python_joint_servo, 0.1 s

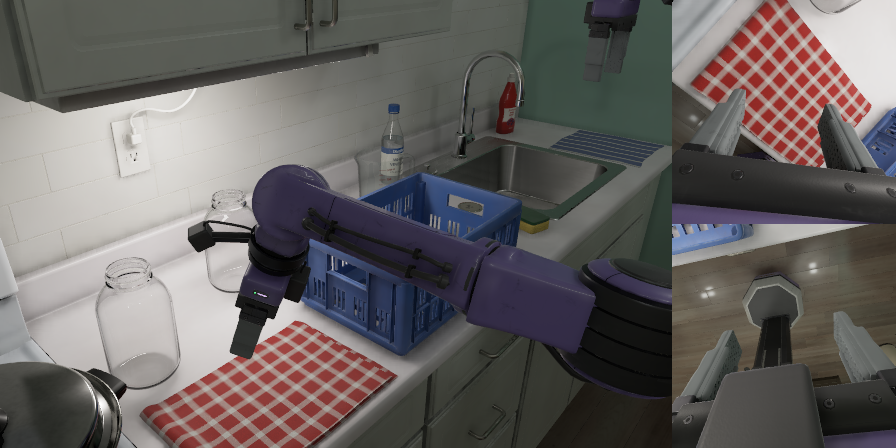R joints 158 23 48 75 101 131 168, 460 -165 431, 0 0 -100, 0 -100 0, 94. L joints 128 66 52 67 79 84 8, 600 561 190, 38 5 -92, 55 -82 18, 72. Torso joints 784. Camera 113 924 620, 61 -66 -43, -73 -68 0
right.servo_j([2.759, 0.395, 0.838, 1.308, 1.755, 2.279, 2.933])
right.gripper.move(0.094)
left.servo_j([2.233, 1.158, 0.905, 1.175, 1.373, 1.462, 0.141])
left.gripper.move(0.072)
torso.move(0.784)

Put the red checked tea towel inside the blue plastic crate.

right.servo_j([2.759, 0.394, 0.838, 1.307, 1.755, 2.279, 2.933])
left.servo_j([2.116, 1.165, 0.935, 1.078, 1.489, 1.307, -0.234])
left.gripper.move(0.069)
